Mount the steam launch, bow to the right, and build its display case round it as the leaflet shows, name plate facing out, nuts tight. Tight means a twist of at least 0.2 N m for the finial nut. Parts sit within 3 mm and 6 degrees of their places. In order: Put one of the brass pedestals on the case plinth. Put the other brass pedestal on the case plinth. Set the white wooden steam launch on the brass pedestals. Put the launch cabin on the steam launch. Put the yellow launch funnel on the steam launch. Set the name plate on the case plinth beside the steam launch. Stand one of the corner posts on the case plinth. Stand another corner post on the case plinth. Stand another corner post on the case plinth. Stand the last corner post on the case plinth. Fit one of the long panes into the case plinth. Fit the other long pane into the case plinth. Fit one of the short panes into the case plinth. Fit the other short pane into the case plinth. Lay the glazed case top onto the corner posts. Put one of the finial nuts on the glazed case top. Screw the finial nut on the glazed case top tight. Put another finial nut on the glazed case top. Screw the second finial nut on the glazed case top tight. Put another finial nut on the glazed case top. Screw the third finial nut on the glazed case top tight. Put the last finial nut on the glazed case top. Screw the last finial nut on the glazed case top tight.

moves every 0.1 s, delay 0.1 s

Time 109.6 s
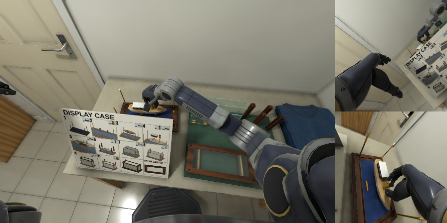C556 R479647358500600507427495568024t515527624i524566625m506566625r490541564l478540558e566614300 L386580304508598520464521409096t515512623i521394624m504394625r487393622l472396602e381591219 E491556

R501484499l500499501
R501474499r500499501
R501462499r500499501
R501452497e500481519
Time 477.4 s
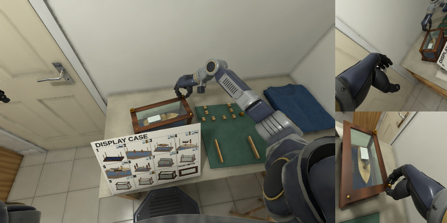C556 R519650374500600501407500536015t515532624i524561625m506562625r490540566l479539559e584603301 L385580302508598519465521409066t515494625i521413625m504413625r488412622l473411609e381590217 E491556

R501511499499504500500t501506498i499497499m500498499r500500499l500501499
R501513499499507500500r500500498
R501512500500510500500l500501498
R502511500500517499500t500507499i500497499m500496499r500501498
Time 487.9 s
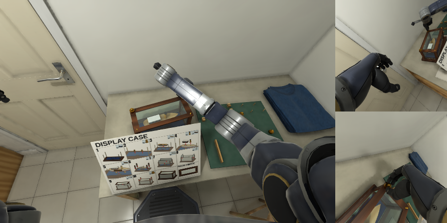C556 R518649375500600500580500560012t515533623i523560624m506560623r490541557l478540552e554610307 L385580302508598519465521409066t515494625i521413625m504413625r488412622l473411609e381590217 E491556

R501499500500490500500r500500505l501499505
R501498500500470500500
R501499499500455500500t500499500m500501500r500500502l500500504e537511480
R502499497500450501500i501501500r500500502l500500502
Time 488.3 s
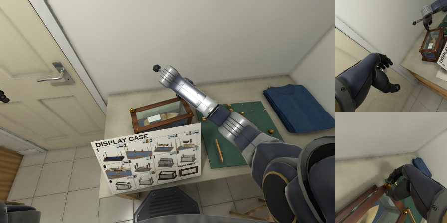C556 R518649375501600500565500576023t515528624i523566625m506566625r490541563l479539557e559612304 L385580302508598519465521409066t515494625i521413625m504413625r488412622l473411609e381590217 E491556

R502499497500449501500l500500502e538506478
R501499498500449500500r500500502
R501500499500450500500
R501500499500452501500r500499501e528487497
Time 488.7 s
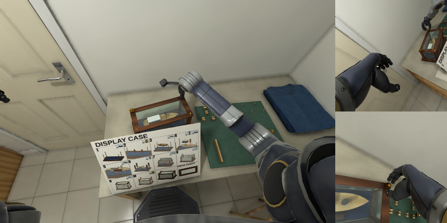C556 R517648375501600500493501600024t515527624i524567625m506566625r490541565l479539560e575614296 L385580302508598520465521409066t515494625i521413625m504413625r488412622l473411609e381590218 E491556

R502499499500454501500
R503499499500455501500
R503500499500455501500t500503500i500496500m500498500
R503500500500454501500t500505500i500495500m500496500
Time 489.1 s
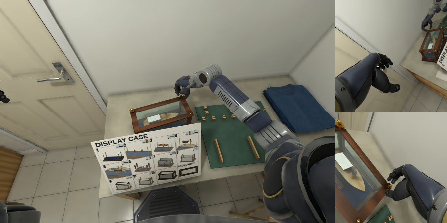C556 R518649374502600500436501576024t515527624i524567625m506566625r491540566l479539560e585608297 L385580302508598519465521409066t515494625i521413625m504413625r488412622l473411609e381590218 E491556

R502501500499454501500t500505500i500495500
R500503500500470501500t500504500i500496500m501496500
R500507500500492501500i499498499m501500500
R502507498500516500500t501507498i499496499m500498500r500501499l500500499
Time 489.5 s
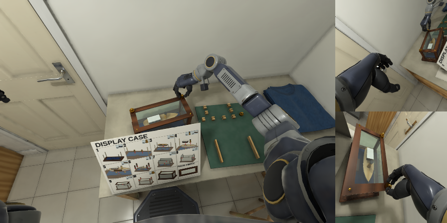C556 R518650375500600501402500518013t515532624i524561626m506561624r491540566l479539560e581601306 L385580302508598519465521409066t515494625i521413625m504413625r488412622l473411609e381590217 E491556

R502507498500536499500t501514495i499494498m500497499r500500497l500500497
R501507498499544500500t502517494i499493498m499494499l501500497e510516478
R500506499499545500500t502514495r500500497e504515481
R499506499499545500500r500500497l501501497
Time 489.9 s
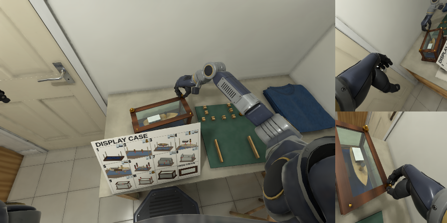C556 R518650376500600501418500557007t514536623i523557624m506559623r491540563l479539557e585606300 L385580302508598520465521409066t515494625i521413625m504413625r488412622l473411609e381590218 E491556

R499506499500545500500
R499506499500546500500r499500497l500500498
R500506499499549501500r499500497l500500498
R500506500499551501500e468506511
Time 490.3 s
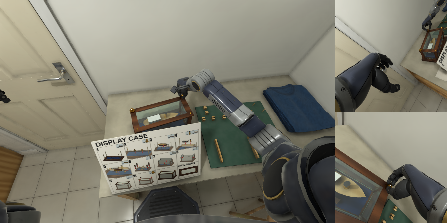C556 R518650376500600501472499596007t514536623i523557624m506558623r490540560l479540554e579613295 L385580303508598520465521409066t515494625i521413625m504413625r488412622l473411609e381590218 E491556

R500506500499552500500e466499519
R500506500500551500500i499495498r500501498l500501498e462495522
R500506500500551500500e459491523
R500504500500546500500t501509497i499496498m500497499r500501499l500500499e460488521
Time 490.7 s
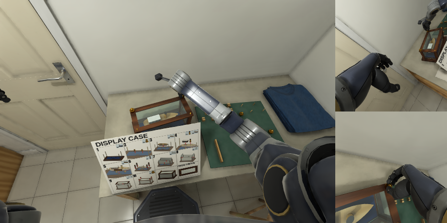C556 R518650376500600501547499588007t514536623i523557624m505558623r490540558l479540552e565613302 L385580303508598520465521409066t515494625i521413625m504413625r488412622l473411609e381590219 E491556

R500499499500527500500t501502500i500499500m500499500r500500501l500499501
R501495499t501499500i500501500m500501500r500499501
R501495499t501497500i500502500m500502500r500499501
Rt500496500i500504500m500503500
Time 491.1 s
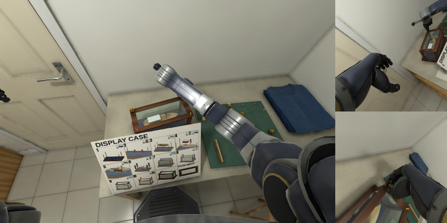C556 R518649375501600500579500561008t514536623i523558625m505560624r490540558l478540552e555609307 L385580302508598519465521409066t515494625i521413625m504413625r488412622l473411609e381590217 E491556

Rt500496500i500504500m500504500
Rt500496500i500505500r500500502l501500502
R501499499500495500500t500496501i500504501m500503501l500500503
R502499499500476500500i500504501m501502502r500501504l500500503
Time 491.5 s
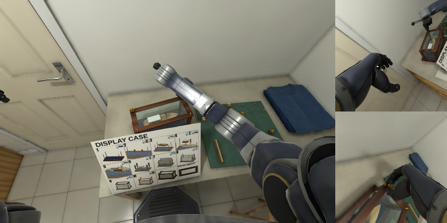C556 R517649376500600500579499561016t514532623i523562624m505563623r490540558l478540553e554609307 L385580302508598520465521409066t515494625i521413625m504413625r488412622l473411609e381590218 E491556

R502500499500458500500t501497501m501502502r500500504e536511481
R502499497500450501500r500500502l501500502
R502499497500449501500m500501500r500500502e538507478
R501499498500449500500r500500502l500500502
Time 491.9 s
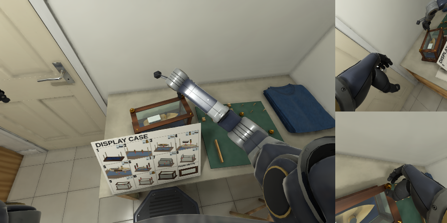C556 R517649375500600500536500593024t515527624i523566625m506566625r490540563l478540556e567614300 L385580302508598519465521409066t515494625i521413625m504413625r488412622l473411609e381590217 E491556

R501500498500449500500r500500502l500500502e532495488
R501500498500451501500r500500502
R502499499500453501500
R503499499500455501500l500500501
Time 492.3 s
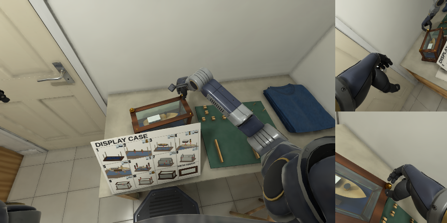C556 R517649375501600500469501595024t515527624i523566625m506567625r490540565l478540558e581612295 L385580302508598520465521409066t515494625i521413625m504413625r488412622l473411609e381590218 E491556

R503499499500456501500t500501500i501499500m500499500
R503500500500455501500t500505500i501495500m500495500
R502501500499454500500i500495500
R501503500500464501500t500504500i500495500m500495500
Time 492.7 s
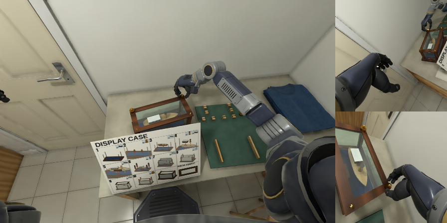C556 R518649374501600500415501553023t515528624i524566625m506566625r490540566l478540559e584604301 L385580302508598520465521409066t515494625i521413625m504413625r488412622l473411609e381590218 E491556

R500506500t499500500i500499500m500499500
R501508498500507500500t500505499i499497500m500498500r500500499l501500499e502503496
R502507498499528499500t501511497i499495498m500497499r500500497l501500498e511510483
R503507498499541499500t502518494i499492497m500495498l501500497e512516477
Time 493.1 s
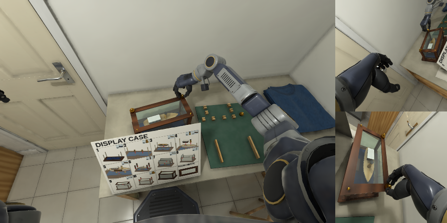C556 R518650375500600501402500521013t514531624i524560625m506559623r490540566l479540559e582601305 L385580302508598520465521409066t515494625i521413625m504413625r488412622l473411609e381590218 E491556

R501506498499545500500m500495499r500500497
R500506499499545501500r500500497l500500498
R499506499500545500500t502513496m499494499r500500497l500500498
R499506499500546500500m499495499r500500497l500500498
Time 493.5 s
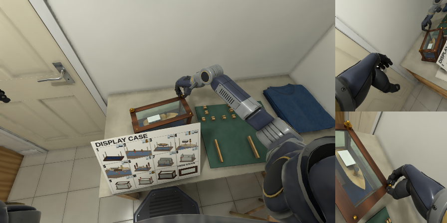C556 R518650375500600500428500570006t514536623i523556624m506558623r490540562l479540556e585608297 L385580303508598520465521409066t515494625i521413625m504413625r488412622l473411609e381590218 E491556

R500506499499548500500
R500506499499550500500r500501497l500501498e470510507
R500506500500552500500e467503515
R500506500500552500500e463498519
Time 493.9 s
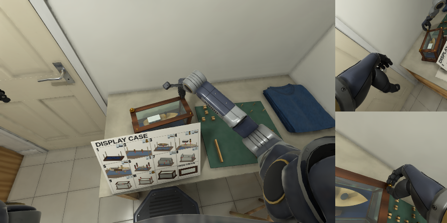C556 R518650376500600500491500600006t514536623i524556624m506557623r490540559l479540554e575614297 L385580303508598520465521409066t515494625i521413625m504413625r488412622l473411609e381590218 E491556

R501506500500551500500t503513496r499501499l500501498e459493522
R501505500500551500500t503511496i499497499e458489522
R500501499500536500500t501505499i500499500m500498500r500501500l500500499
R500496499t500499500i500501500m500501500r501499501l500499501
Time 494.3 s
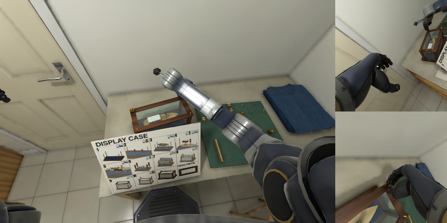C556 R518650376500600500570499571006t514536623i523556624m505557623r490541557l478541551e558611306 L385580303508598520465521409066t515494625i521413625m504413625r488412622l473411609e381590219 E491556

R501495499t500498500i500501500m500501500
R501496498501500501500t500496500i500503500m500502499
Rt500496500i500504500m500503500
R501499499t500496500i500504500m500503500
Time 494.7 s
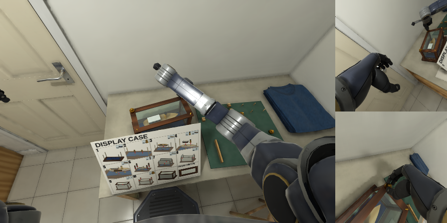C556 R517649375500600500578500563010t514534623i524558624m505560623r491540558l478540552e555609307 L385580302508598519465521409066t515494625i521413625m504413625r488412622l473411609e381590217 E491556

R501499500500499500500t500497500i500504500r500500501l501500502
R501499500500483500500t500497501i500504501m500503501r500499502l501498503
R502499499500461500500t501497501i500504501m501503502r499501505l501499505
R503499498500449500500m501503502r499500504e542511477
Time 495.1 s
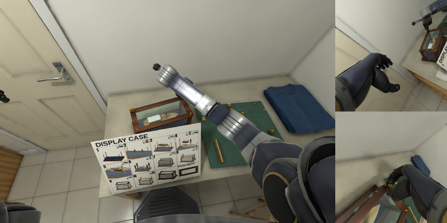C556 R517649376500600500571500571019t514529624i524563624m505563624r491540559l479540554e558611306 L385580302508598519465521409066t515494625i521413625m504413625r488412622l473411609e381590217 E491556

R502499497500446500500l500500503
R501500497500446501500t500499500i500501500m500501500r500500502e538501480
R501500498500447501500r500500502l500500502
R501499499501450501500r500500502
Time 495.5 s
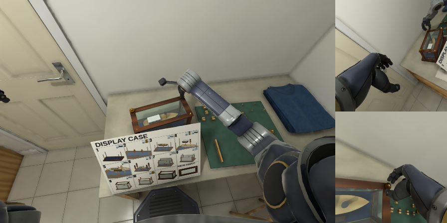C556 R517649375501600499498501600024t515528624i524566625m506566625r490540563l479539558e575614297 L385580302508598520465521409066t515494625i521413625m504413625r488412622l473411609e381590218 E491556

R501499499500453501500r500500502e524483504
R502500499500454500500
R503500499500455500500
R503499499500456501500t500502500i500499500m500498500
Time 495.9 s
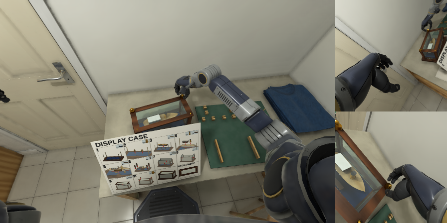C556 R518649375501600500438501578024t515527624i524566625m506566625r490540566l479539560e585607297 L385580302508598519465521409066t515494625i521413625m504413625r488412622l473411609e381590218 E491556

R501499500500470502500t500504500i500496500m500495500
R500500500t500504500
R501504499t500504500i500496500m500495500
R501507498500500500500t500504500i500496500
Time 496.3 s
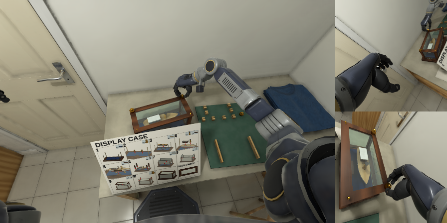C556 R518649375500600501407500537019t515530624i524564625m506563625r490540566l479539560e584602302 L385580302508598519465521409066t515494625i521413625m504413625r488412622l473411609e381590217 E491556

R501509498500502500500t500502500i500499500m500499500
R502512498499505500500t501513496i499496499m500494498r500501498l500500498
R502515498499508499500t503525490i498490496m499489495r500500497
R502518498499511499500t504530487i498488495m499486494r500500497l501500497
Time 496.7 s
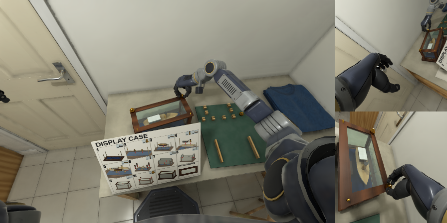C556 R518650376499600502408499540013t514532624i523560625m506560624r490540566l479539559e584604302 L385580302508598520465521409066t515494625i521413625m504413625r488412622l473411609e381590218 E491556

R502519498498520499500t504529487r500500497e502510489
R501519498497530499500t504530486i499490495m500484493r500500497l501501497
R501519498497535499500i498490496r500500497
R501519498497536500500t504528487m499484494r500500497l500500498
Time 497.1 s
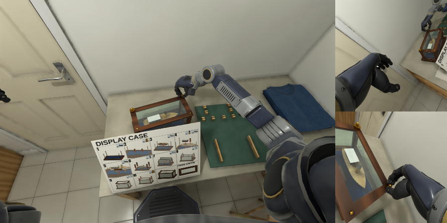C556 R518651377500600502424498565008t515536623i523556623m506561624r490540562l479540556e585607299 L385580303508598520465521409066t515494625i521413625m504413625r488412622l473411609e381590219 E491556

R500518498497536500500t503527488i498491497m499485494r500501497l500500498
R500518499497536499500t503525489i499491497l500500498
R500518499497537499500
R500518499497537500500t503523490i499493497m500486495r499501498l500501498e477509502
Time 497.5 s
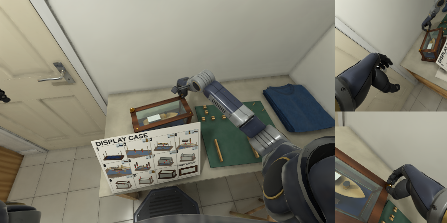C556 R518650377500600503469497595008t515536623i523556624m506561624r490541558l479540553e580613295 L385580303508598520465521409066t515494625i521413625m504413625r488412622l473411609e381590219 E491556

R500518499497536500500t503522491i498494497m499487495e476505507
R500518499498535500500t503521492i498495498m499487496r500501499e474503509
R500518498498525500500m499488496r500502499l500501499e481502506
Rt503522491i499494497m500487495
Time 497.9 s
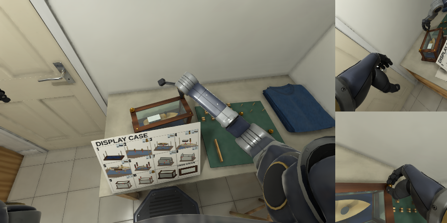C556 R518651377500600503523497597008t514536623i523556623m506561624r490542556l478541551e570615299 L385580303508598520465521409066t515494625i521413625m504413625r488412622l473411609e381590219 E491556

hold
Rt504524490i499493497m500486495
R500517499t504527488i498490496m500484494
R500513499497499501500t504528487m500483494
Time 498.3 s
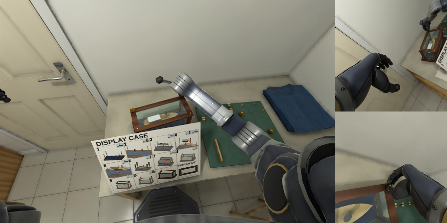C556 R518651377501600503531497595008t514536623i523556623m506562624r490543556l478542550e568615300 L385580303508598520465521409066t515494625i521413625m504413625r488412622l473411609e381590219 E491556

R500506498497496501500t504524490i498492497m500486495
R500501498498494501500t501511496i499496498m499494498
R500495498499495500500t499500500i500500499m499500500
R500494498499497500500t499498500i500502500m500502500
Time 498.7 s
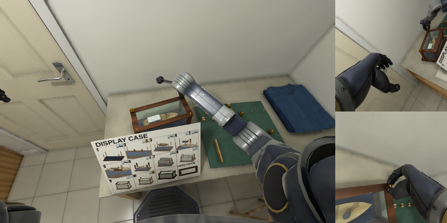C556 R518650376500600501526499597008t515536623i523557624m506561624r490543556l478542550e569615298 L385580303508598519465521409066t515494625i521413625m504413625r488412622l473411609e381590218 E491556

Rt499497500i500503501m500503500
Rt500497500i500504501m500503500
R501499499t500495500i500504500r500498502l500499502
R501500499500499501500t500495501i501505501m500501501r500499504l500499503
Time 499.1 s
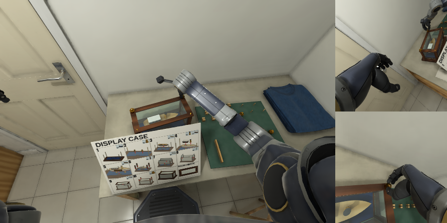C556 R518649375501600500523500597014t514533623i523560624m506564624r490543556l478542550e570614298 L385580302508598520465521409066t515494625i521413625m504413625r488412622l473411609e381590218 E491556

R501500499500484501500i501505501m500502501r500498507l501498506
R501499499500465500500l501499503e524498490
R503499498500456500500t501499501i500502501r500500504
R503499498500454500500r500500502l500500502
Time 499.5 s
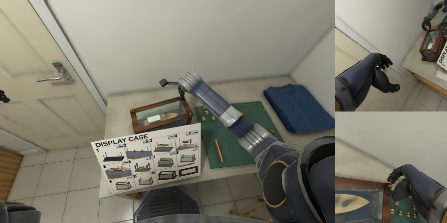C556 R517649375500600500497500600023t514528624i524565625m506566625r490541562l478540556e575614296 L385580302508598519465521409066t515494625i521413625m504413625r488412622l473411609e381590217 E491556

R502500498500454500500r500500502
R502499499500455501500r500500502
R502499500500456501500r500500502l500500502
R502500500500456501500t500502500i500498500r500499501l501499502
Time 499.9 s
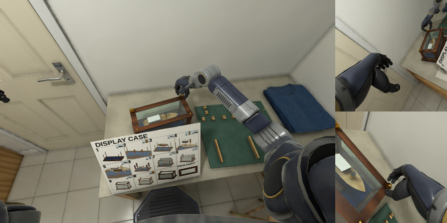C556 R518649375501600500433501574024t515527625i524566626m506566625r490541565l478540558e584609297 L385580302508598520465521409066t515494625i521413625m504413625r488412622l473411609e381590218 E491556

R501500499500467501500t500506500i500494500m501496501
R501501499500485501500e498492508
R501504498t500505500i500495500m500495500
R502507499t500505499i500497499m500497499
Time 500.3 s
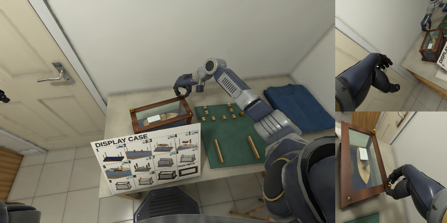C556 R518649375500600500407500536016t515532625i524561626m507564626r490540566l479539559e584603302 L385580302508598519465521409066t515494625i521413625m504413625r488412622l473411609e381590217 E491556

R501509499500502500500t501512496i499493498m499494497r500501498l500501498
R501512498500505500500t500501500i500501500m500497500r500501500l500501500
R501514498500508500500t500502499i500501500m500499500l500500501
R501517499499510499500t501508498i500499500m500497499r500500499l500499500
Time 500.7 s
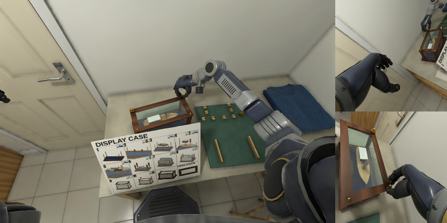C556 R518651376499600501408499539010t515534624i523557625m506562625r490541565l479540558e583604302 L385580302508598520465521409066t515494625i521413625m504413625r488412622l473411609e381590218 E491556

R501518499498518499500r500500497l500500497
R501518499498528499500
R501518499498534500500r500500497
R500518500499536500500t504509498i499497499m500495498l500501499e493518485
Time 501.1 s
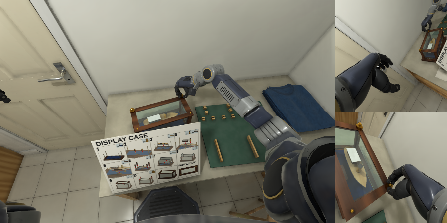C556 R518651376500600501422499563010t512535623i524558625m506563625r490541563l478539557e584607299 L385580303508598520465521409066t515494625i521413625m504413625r488412622l473411609e381591220 E491556

R500517500499536500500t505509498m500494498l500501499e488517488
R501517500498537500500t506510498i499497499r500501499l500501499e482518491
R501517501498537500500t507511498i499497499m499493498r500501498l501500499e478516495
R501517501499537500500t507512497l501500499e477512499
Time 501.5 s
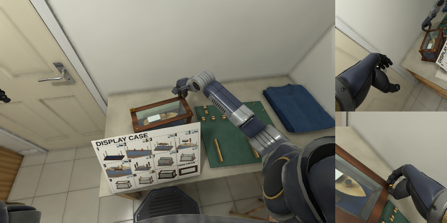C556 R517651376500600502460498592008t509536623i524556624m507563625r490541561l478540556e580613296 L385580303508598520465521409066t515494625i521413625m504413625r488412622l473411609e381591220 E491556

R502517500499537500500t508513497i499497499m499492498l500500499e476508503
R503517500498537501500t510514496i499497499m500491497r499500499l500500499e475504508
R503517500498528500500t510514496i499497499r499501498l500500498
R503516499498514500500t511515496i499497499m500490496l500501498
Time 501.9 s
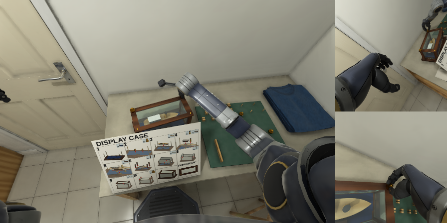C556 R517651377500600502520498598006t505537622i523554624m506563625r490542559l478541554e570615298 L385580303508598520465521409066t515494625i521413625m504413625r488412622l473411609e381590219 E491556

R504516499t512516496i499497499r500501498
Rt512515496l500501499
Ri499498499r500501498
R504513498498499500500t512514496l500500499
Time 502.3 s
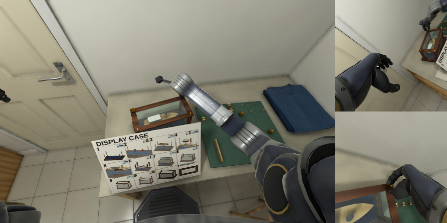C556 R517651377500600502531498595005t504538622i523553623m507563625r490543557l478541552e568615300 L385580303508598520465521409066t515494625i521413625m504413625r488412622l473411609e381590219 E491556

R504506498498496500500t511513497m499491498
R504500498498496500500t505506499i500499500m499496499
R503495498499496500500t498500500i500499500m500500499r500500501l500500501
R503494498500497500500t497499499i500500499m500502500
